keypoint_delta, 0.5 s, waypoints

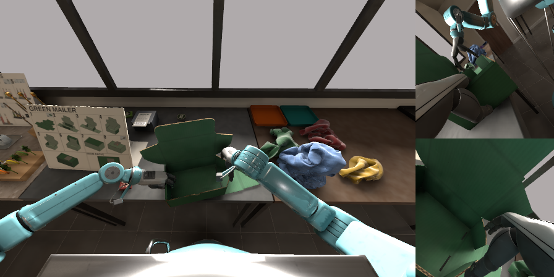R 81 512 292, 1 100 -1, -19 1 98, 90, tips 15 -5 125, 21 101 125, 4 100 125. L -171 582 237, 24 97 6, -94 24 -23, 4, tips 16 -42 123, 21 -60 123, 4 -61 123. Base. Head 0 49. Camera 1453, 0 75 66, 100 0 0

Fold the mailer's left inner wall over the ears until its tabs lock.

R502471499502498493500501502t501499500i500499501m500499500 L500502500507499501499501499t504475488i499513495m500503499 B500500500 E501500
